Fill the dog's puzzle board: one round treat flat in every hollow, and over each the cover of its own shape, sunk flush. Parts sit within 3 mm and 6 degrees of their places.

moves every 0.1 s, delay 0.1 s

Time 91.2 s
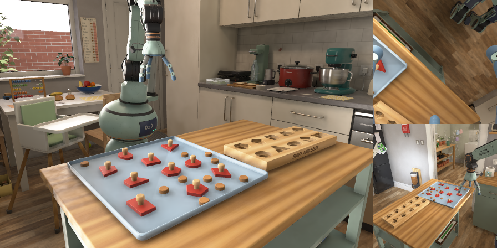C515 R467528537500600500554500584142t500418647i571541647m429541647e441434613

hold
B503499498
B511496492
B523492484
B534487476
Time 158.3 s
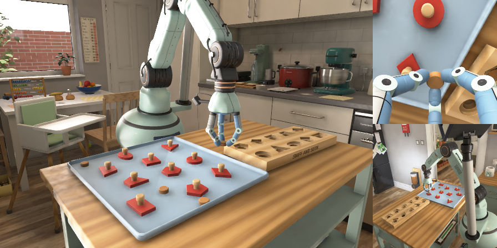C515 R531567443500600500585500552020t500483646i515509646m484509646e497454506

R537500534501497499500
R535501534501498499500
R536501536500498500500
R537501535500497500500
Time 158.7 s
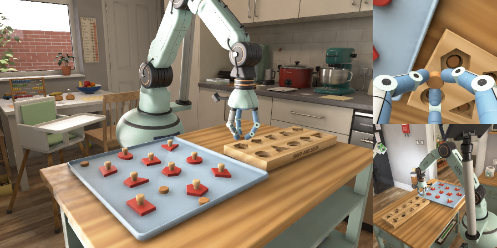C515 R547567458500600500583500556020t500483646i515509646m484509646e503453512

R539501535501497499500
R539502533501497499500
R539502530501497500500
R539501529500497500500
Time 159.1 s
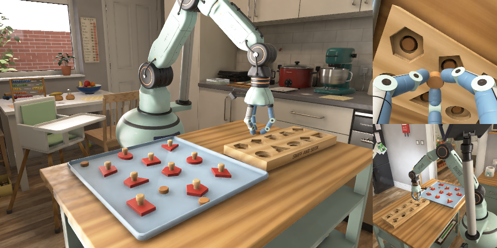C515 R564567473500600500581500559020t500483646i515509646m484509646e510453518

R540501531500497499500
R540500532500497499500
R541498533
R538499532501498500500
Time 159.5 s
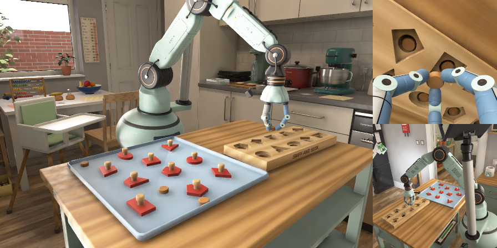C515 R581567486500600499578501563020t500483646i515509646m484509646e518457522

R534502528501497499500
R528505522
R521508517500498500500
R513510511500499500500
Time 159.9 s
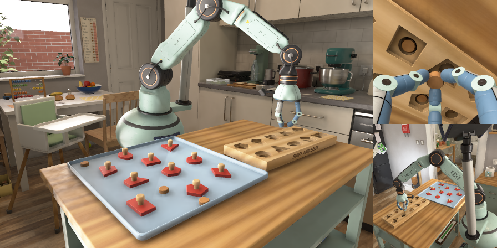C515 R596568498500600500576500565020t500483646i515509646m484509646e527461526

R505510504
R500508501
hold
R500501500
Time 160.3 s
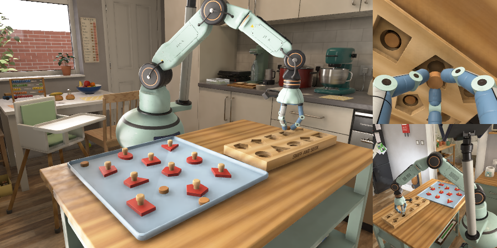C515 R599572501500600500576500566020t500483646i515509646m484509646e530464527

hold
hold
R500503501
R500506501
R500508501
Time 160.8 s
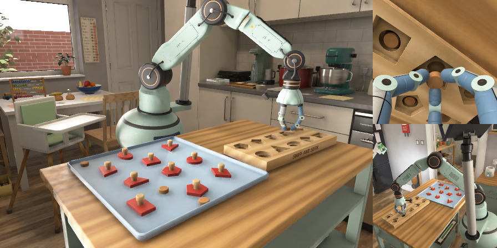C515 R599573501500600500576500566020t500483646i515509646m484509646e530464526

R500507501
R500505501
hold
R500501500
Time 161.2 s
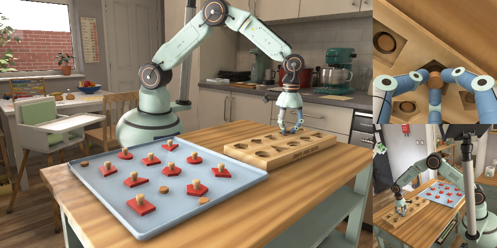C515 R599576501500600500576500566020t500483646i515509646m484509646e531466526

Ri491495496m510494495
hold
hold
Rt500504498i495497498m505497497
Rt500499500i499500500m500500501
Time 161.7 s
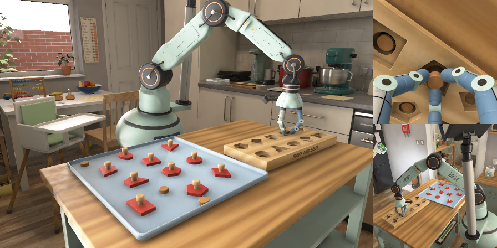C515 R599576501500600500576500566020t500483646i516509646m484509646e531466526

Rt500498500i502501500m498501500
Rt500496500i503502500m497502500
hold
Rt500497500
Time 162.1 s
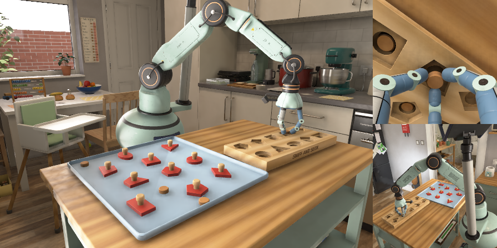C515 R599576501500600500576500566025t500480646i518510646m482510646e531466526

Ri501501500
Ri501501500
Rt500499500m499500500
Ri501500500
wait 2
R500494500
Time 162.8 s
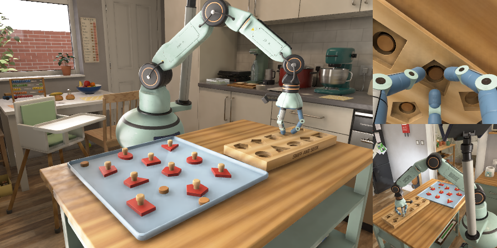C515 R599576501500600500576500566030t500477646i520511646m480511646e531466526

R499488499
R493484494
R486483488
R478486480500501500500
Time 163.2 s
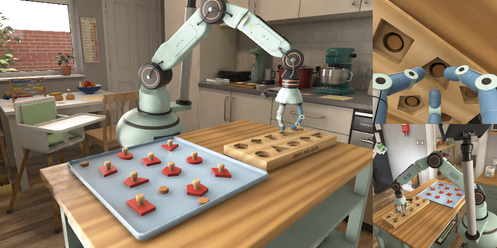C515 R598571500500600500576500566030t500477646i520511646m480512646e529463526

R471491474
R466496469500501500500
R463499466500502500500
R463500465
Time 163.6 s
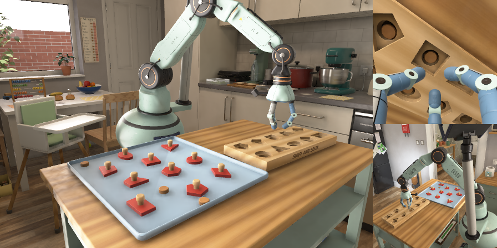C515 R584567488501600500577499564030t500477646i520511646m480512646e521458523

R462500465500501501500
R462500465500502501500
R461500465
R461499466499502500500
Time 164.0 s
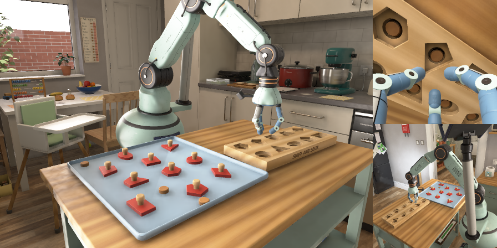C515 R566567471501600500578499562030t500477646i520511646m480511646e511454516

R459499466t500499500i501501500m499501500
R459499466500501501500
R459500466500502501500
R461500467
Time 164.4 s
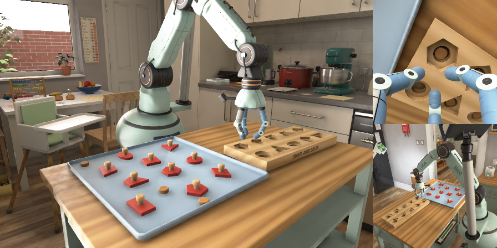C515 R550567458501600500580499561032t500476646i521512647m479512646e505453512

R462500467
R463501466499502501500
R463501465
R461501464500502500500
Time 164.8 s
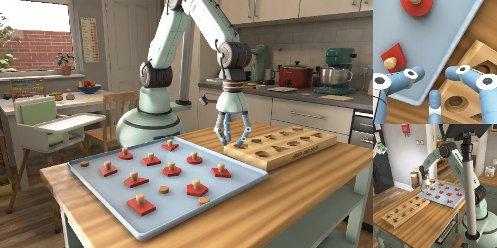C515 R531567441500600500581500558033t500476646i521512647m479512646e497455504

R460501464500502500500
R460502465
R461503464499501501500
R460502463499502501500
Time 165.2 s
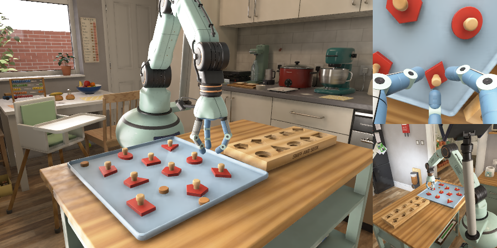C515 R513568425500600500582499557033t500476646i521512647m479512646e491460496

R460501463
R460501463500502500500
R461502464
R466504469499501500500
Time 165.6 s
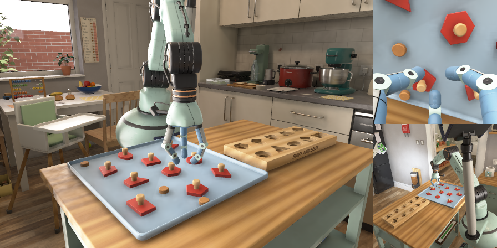C515 R496568410501600501584499554033t500476646i521512647m479512646e484467486

R471508475499501501500
R480514484499501501500
R489519491
R496517496
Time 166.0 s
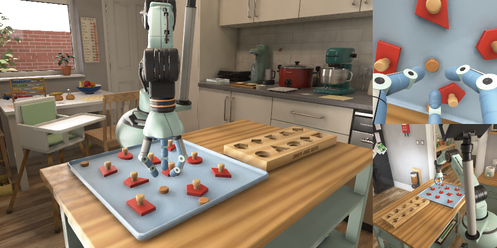C515 R486574402500600500585500553033t500476646i521512647m479512646e480474480

R500512499
R501507501
hold
hold
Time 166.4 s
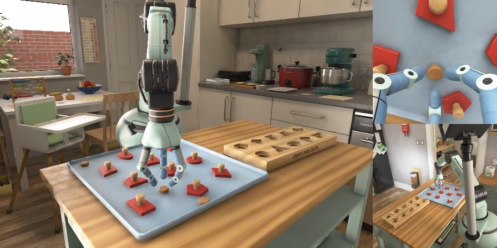C515 R486578402500600500585500553033t500476646i521512647m479512646e480476479

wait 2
R500503499
R500507498
R501509498
R501510499
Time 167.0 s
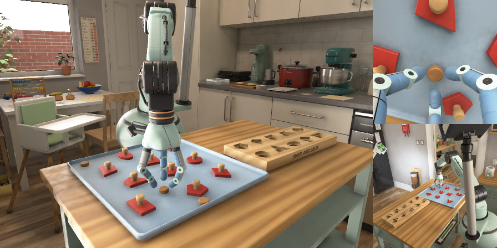C515 R486579401500600500585500553033t500476646i521512647m479512646e480477478

R501509500
R501508500
R500504500
hold
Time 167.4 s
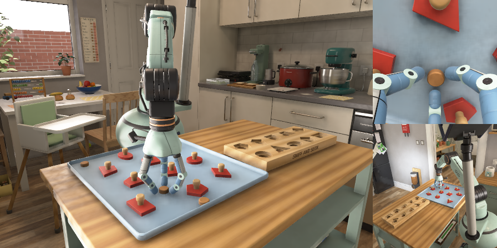C515 R487583401500600500585500553033t500476646i521512647m479512646e480479477

hold
R500500500
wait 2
Rt500505500i496497500m504498500
hold
Rt500505500i496497500
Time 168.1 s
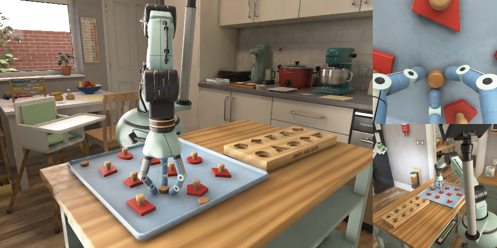C515 R487583401500600500585500553029t500478646i519511647m480512646e480479477

Rt500505500i496498500m504498500
Rt500505500i495498500m504498500
Rt500499500i499500500m501499500
Rt500503498i495497497m504497498
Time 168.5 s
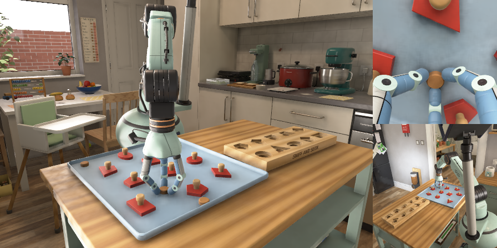C515 R487583401500600500585500553022t500482647i517510647m483510647e480479477

Rt500507497i491495495m508495496
Rt500510496i489493494m511494494
Rt500509496
hold
